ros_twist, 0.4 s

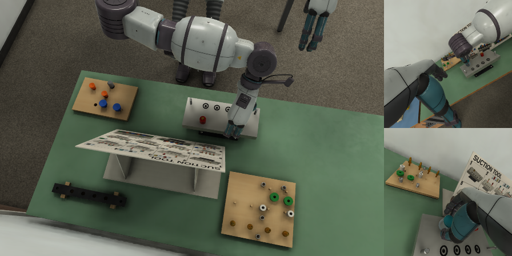R 749 297 903, 0 -1 -100, 93 -36 0, 42, tips 22 26 153, 34 89 155, 9 89 154. L 481 444 1108, 0 0 -100, -100 0 0, 119, tips 21 14 152, 30 -130 154, 6 -130 154. Base. Camera 1112 233 1772, -35 -10 -93, -19 98 -3

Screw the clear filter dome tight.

right_twist: {linear: {x: 0.001, y: 0.001, z: 0.001}, angular: {x: -0.02, y: -0.01, z: 1.54}}
right_gripper: {position: 0.042}
right_thumb: {thumb_x: 0.000, thumb_y: 0.000, thumb_z: 0.000}
right_index: {index_x: 0.000, index_y: 0.000, index_z: 0.000}
right_middle: {middle_x: 0.000, middle_y: 0.000, middle_z: 0.000}
left_twist: {linear: {x: 0.000, y: 0.000, z: 0.000}, angular: {x: 0.00, y: 0.00, z: 0.00}}
left_gripper: {position: 0.119}
left_thumb: {thumb_x: 0.000, thumb_y: 0.000, thumb_z: 0.000}
left_index: {index_x: 0.000, index_y: 0.000, index_z: 0.000}
left_middle: {middle_x: 0.000, middle_y: 0.000, middle_z: 0.000}
cmd_vel: {linear: {x: 0.000, y: 0.000}, angular: {z: 0.000}}
